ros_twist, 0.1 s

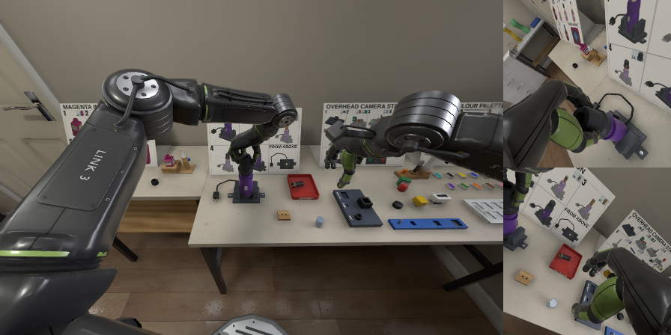R 471 -122 247, 0 0 -100, 98 21 0, 56, tips 15 11 124, 24 82 125, 7 82 125, -10 41 66, -21 39 59. L 544 145 186, -1 1 -100, -9 -100 -1, 35, tips 15 -21 124, 23 -69 125, 6 -71 125, -10 -43 55, -22 -42 51. Base. Camera 105 19 549, 73 18 -66, 23 -97 0

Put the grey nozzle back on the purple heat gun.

right_twist: {linear: {x: 0.000, y: 0.000, z: 0.000}, angular: {x: 0.00, y: 0.00, z: 0.00}}
right_gripper: {position: 0.055}
right_thumb: {thumb_x: 0.000, thumb_y: 0.000, thumb_z: 0.000}
right_index: {index_x: 0.000, index_y: 0.000, index_z: 0.000}
right_middle: {middle_x: 0.000, middle_y: 0.000, middle_z: 0.000}
right_ring: {ring_x: 0.000, ring_y: 0.000, ring_z: 0.000}
right_little: {little_x: 0.000, little_y: 0.000, little_z: 0.000}
left_twist: {linear: {x: -0.001, y: 0.006, z: -0.020}, angular: {x: 0.00, y: 0.00, z: 0.00}}
left_gripper: {position: 0.020}
left_thumb: {thumb_x: 0.000, thumb_y: 0.000, thumb_z: 0.000}
left_index: {index_x: 0.000, index_y: 0.000, index_z: 0.000}
left_middle: {middle_x: 0.000, middle_y: 0.000, middle_z: 0.000}
left_ring: {ring_x: 0.000, ring_y: 0.000, ring_z: 0.000}
left_little: {little_x: 0.000, little_y: 0.000, little_z: 0.000}
cmd_vel: {linear: {x: 0.000, y: 0.000}, angular: {z: 0.00}}
